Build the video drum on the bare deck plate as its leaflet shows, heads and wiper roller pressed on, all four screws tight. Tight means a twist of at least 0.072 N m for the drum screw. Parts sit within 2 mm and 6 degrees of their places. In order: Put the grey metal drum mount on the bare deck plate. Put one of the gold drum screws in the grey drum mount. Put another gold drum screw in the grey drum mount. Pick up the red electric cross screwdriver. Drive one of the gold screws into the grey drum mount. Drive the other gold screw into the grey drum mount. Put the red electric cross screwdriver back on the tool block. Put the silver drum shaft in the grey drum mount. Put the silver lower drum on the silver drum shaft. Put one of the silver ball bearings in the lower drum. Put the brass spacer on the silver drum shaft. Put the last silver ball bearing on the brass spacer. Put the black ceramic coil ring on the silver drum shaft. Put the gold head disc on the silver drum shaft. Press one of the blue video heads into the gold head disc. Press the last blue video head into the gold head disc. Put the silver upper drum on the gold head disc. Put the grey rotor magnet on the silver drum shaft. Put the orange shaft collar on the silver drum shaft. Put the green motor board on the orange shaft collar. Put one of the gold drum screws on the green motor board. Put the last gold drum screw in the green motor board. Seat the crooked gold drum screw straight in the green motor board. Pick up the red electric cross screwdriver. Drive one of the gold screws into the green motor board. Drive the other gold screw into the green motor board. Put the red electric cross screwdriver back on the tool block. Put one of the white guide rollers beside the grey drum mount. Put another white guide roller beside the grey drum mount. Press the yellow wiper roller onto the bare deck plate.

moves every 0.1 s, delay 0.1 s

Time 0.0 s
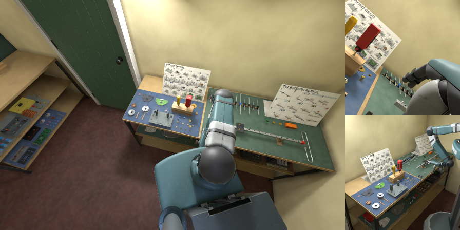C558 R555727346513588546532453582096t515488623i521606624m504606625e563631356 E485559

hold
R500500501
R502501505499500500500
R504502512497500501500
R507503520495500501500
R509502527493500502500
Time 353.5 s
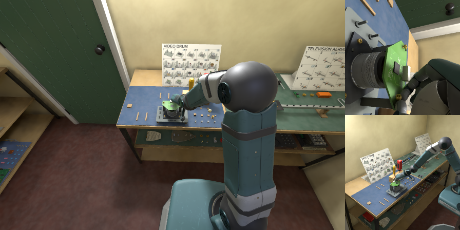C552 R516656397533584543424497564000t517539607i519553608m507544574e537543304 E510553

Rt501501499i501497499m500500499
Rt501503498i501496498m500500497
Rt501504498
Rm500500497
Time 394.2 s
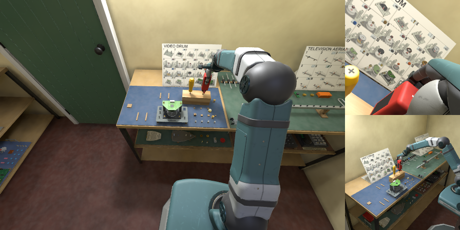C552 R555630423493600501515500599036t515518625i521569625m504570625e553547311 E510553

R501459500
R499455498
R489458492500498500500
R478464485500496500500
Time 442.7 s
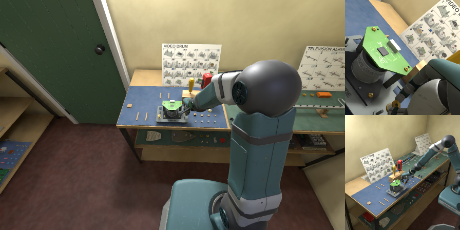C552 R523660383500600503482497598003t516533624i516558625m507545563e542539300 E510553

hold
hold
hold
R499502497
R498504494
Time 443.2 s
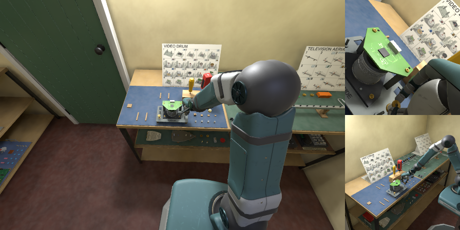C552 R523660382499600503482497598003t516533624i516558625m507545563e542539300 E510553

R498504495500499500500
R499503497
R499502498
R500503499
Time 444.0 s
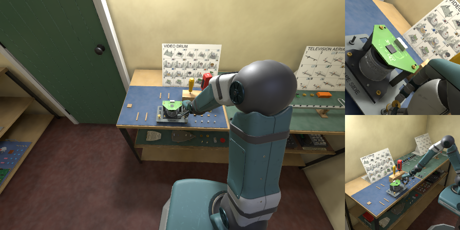C552 R522663381499600503481497598003t516533624i516558625m507545563e541540301 E510553

Rt500509498
hold
R500500500
R500503500
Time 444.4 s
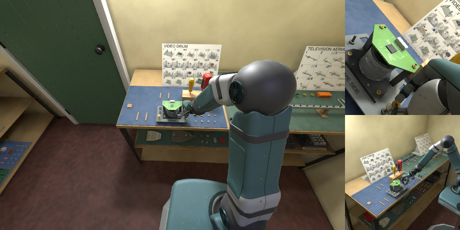C552 R522663381499600503481497598003t516533624i516558625m507545563e541540301 E510553

R500505500
R500507500
R500507500
R500506500
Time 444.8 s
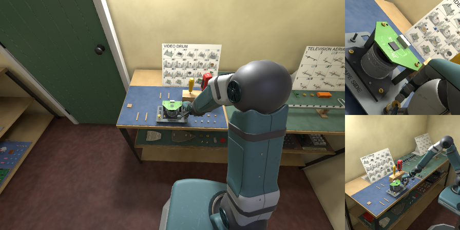C552 R522666381499600503481497598003t516533624i516558625m507545563e541541303 E510553

R500504500
R500502500
hold
hold
Rt500507498i501494499
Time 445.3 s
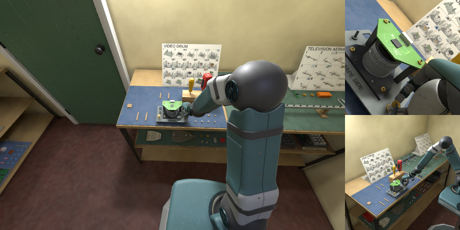C552 R522667381499600503481497598003t516533624i516558625m507545563e541542304 E510553

Rt500502499i500498499
Rt500499500i500501500
Rt500497500i500503499
Rt500496500i500504500
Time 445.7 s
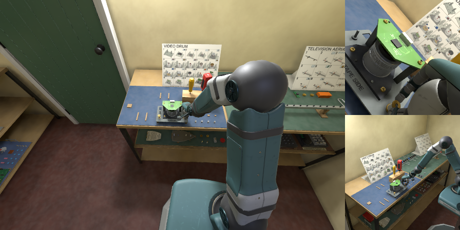C552 R522667381499600503481497598005t516532624i516560625m507545563e541542304 E510553

hold
Ri499503500m500499503
Ri499502500m500499507
Ri499502500
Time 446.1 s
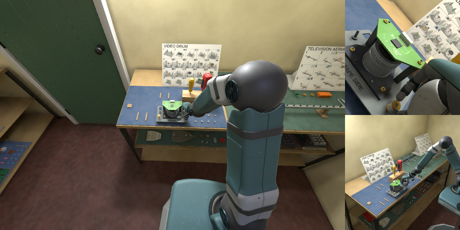C552 R522667381499600503481497598010t516528624i516564625m507544565e541542304 E510553

R500494500t499500500
R502488500i500501500m499500502
R507483502501502500500t500499500m499500502
R515482506500504500500m500500502
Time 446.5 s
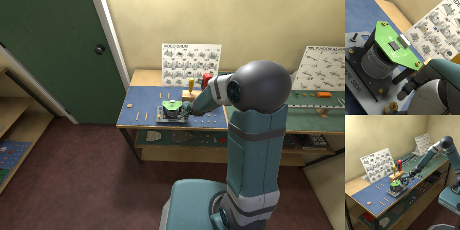C552 R523663381499600503482497598011t515528624i515566625m506543570e542540301 E510553

R529487512500507500500m500500502
R542494517500509500500m500500502
R549501519500511500500m500500502
R551506520500511500500
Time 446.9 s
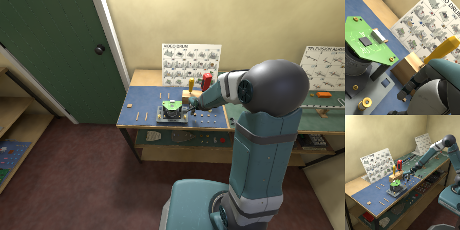C552 R536659387500600504493496600012t516527624i516566625m506543573e547540301 E510553

R552511520500511499500
R552512520500510499500
R547512517500509500500
R539511514501507500500
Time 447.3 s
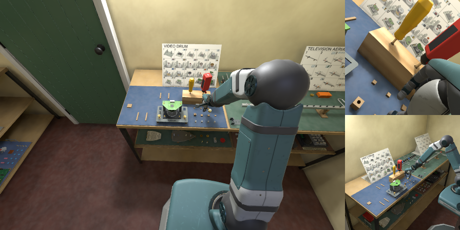C552 R557663395500600503508497600012t516527624i516566625m506543574e554545308 E510553

R529509510501505499500
R520506506500503499500
R511502503500502500500
hold
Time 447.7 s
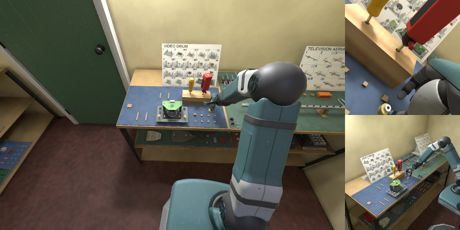C552 R567667399500600503515497599012t516527624i516566625m506543574e558548312 E510553

hold
hold
R498505500
R496509501500499500500
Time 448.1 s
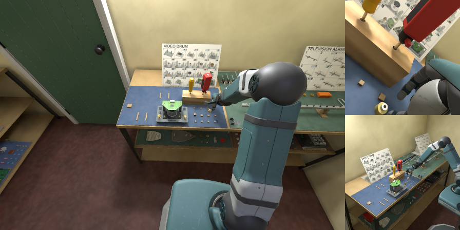C552 R568667399500600503516497599012t516527624i516566625m506543574e558548312 E510553

R496510501
R496509501500499500500
R497509500
R499509500
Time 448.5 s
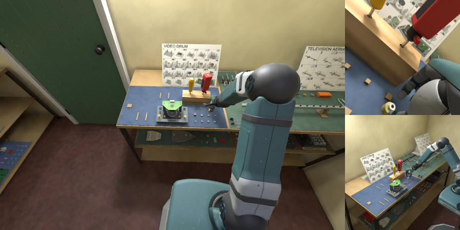C552 R566671399500600503514497599012t516527624i516566625m506543574e558550315 E510553

R500507500
R500505500
hold
hold
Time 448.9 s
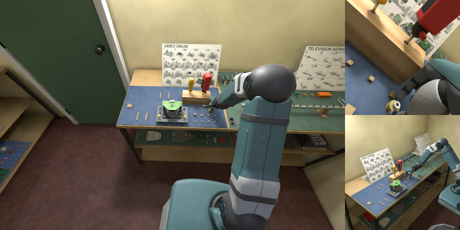C552 R566674399500600503514497599012t516527624i516566625m506543574e558552316 E510553

Rt500504500i500496500
hold
Ri500496500
Rt499503500i500496500
Rt499503500i500496500
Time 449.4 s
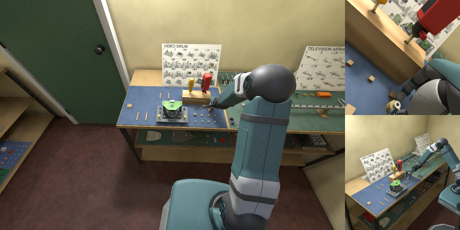C552 R566674399500600503514497599006t516531624i516562625m506543574e558552316 E510553

Ri500496500m500500501
Rt500503500i500499500
Rt500502499i500497499
Rt501505499i501494498m500500498
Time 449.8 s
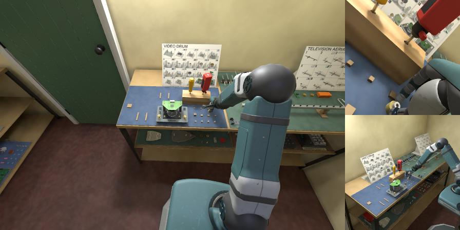C552 R566674399500600503514497599003t515533624i516559626m506543574e558552316 E510553

Rt501506498i501493498m500500497
Rt501507498i501493498m500500497
Rt501508498i501493498m500500497
Rt501509498i502492498m500500497
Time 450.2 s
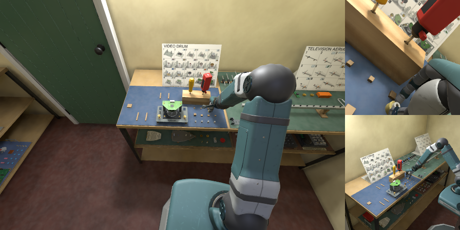C552 R566674399500600503514497599001t515535624i516557625m506543571e558552316 E510553

Rt501510497i502491497m500500497
Rt501511497i502489496m500500497
Rt501512496i501488495m500500497
R500500500
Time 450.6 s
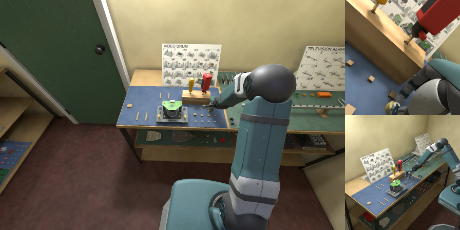C552 R566674399500600503514497599000t515535624i517557625m507543568e558552316 E510553

R500499500m500500497
R500496500
R500492500
R497486499500499500500i502489496m500501498
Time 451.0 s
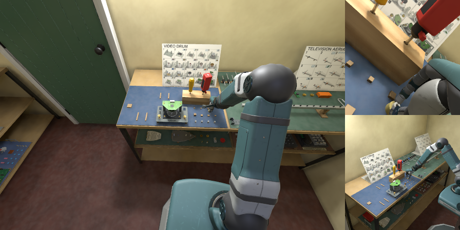C552 R566672399500600503514497599000t514535624i516556625m507544565e558551315 E510553

R493481499500498500500
R482474499500496500500
R471471498500494500500
R460470497500492500500
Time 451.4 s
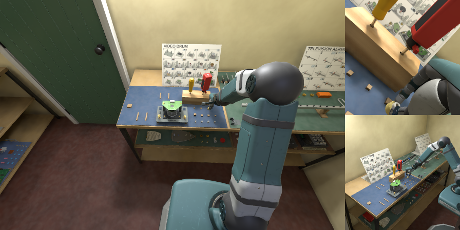C552 R561663399501600503510496599000t514535624i516556625m507545563e554545309 E510553

R453472497500491500500
R449476497500490500500
R447479496499490500500t503512496
R446482496499490501500
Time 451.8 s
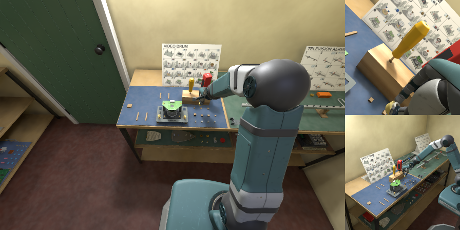C552 R541652398500600504496496600000t514535624i516556625m507545563e547540302 E510553

R444483496500489501500
R443486496500489500500
R443487496500489500500
R443490496500489501500
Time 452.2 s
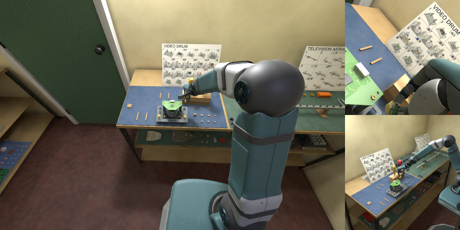C552 R519645396500600503480497598000t515535624i516556625m507545563e541539299 E510553

R442492496500489501500
R442497495500489501500
R444503495500490501500
R454512496500492501500
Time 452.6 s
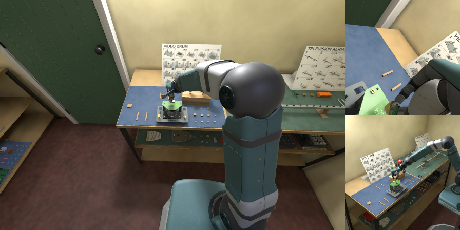C552 R495643395499600503465497594000t515535624i516556625m507545563e533541300 E510553

R467521497500494500500
R482529498
R493533499
R499529499
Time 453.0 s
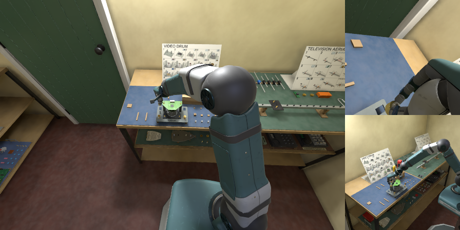C552 R483653394499600503458497591000t515535624i516556625m507545563e528547306 E510553

R500520499
R500509499
R500502500
R500500500
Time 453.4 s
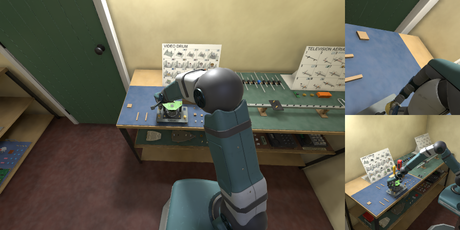C552 R483660394499600503458497591000t515535624i516556625m507545563e526549308 E510553

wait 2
R500501497
R500503495
R500503495500500500500
R500502497
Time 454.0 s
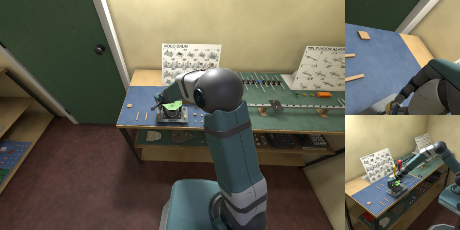C552 R483661393499600503458497591000t515535624i516556625m507545563e526549308 E510553

R500502499
R500502499
R500503500t503512496
R500503500
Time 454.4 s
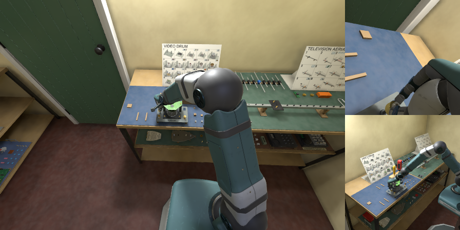C552 R483662392499600503458497591000t515535624i516556625m507545563e526549308 E510553

R500502500
hold
hold
R500503500
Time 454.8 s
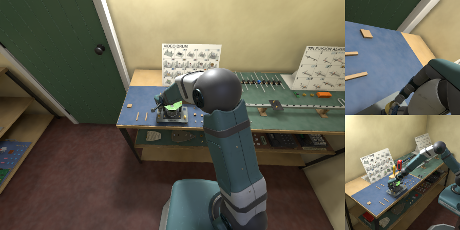C552 R483662392499600503458497591000t516535624i516556625m507545563e526549309 E510553

R500505500
R500506500
R500506500
R500505500
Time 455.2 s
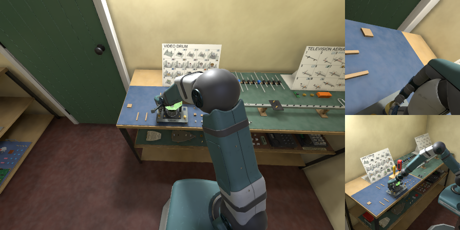C552 R483664392499600503458497591000t516535624i516556625m507545563e525550310 E510553

R500503500
R500502500
R500502500
R500503500
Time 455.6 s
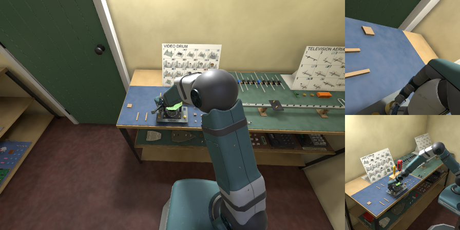C552 R483666392499600503458497591000t516535624i516556625m507545563e525551311 E510553

hold
R500502499
hold
hold
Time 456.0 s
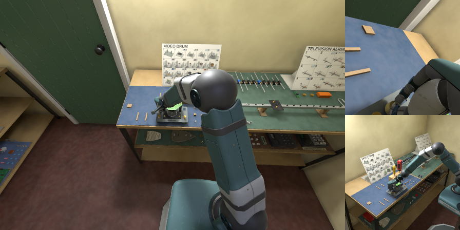C552 R483667392498600503458497591000t516536624i516556625m507545563e525551311 E510553

hold
Rt501506498i501495498
Rt500499500i500499500
Rt500498500i500502500
R500501500t500497500i499503500
Ri500503500
hold
R500500500t501498500
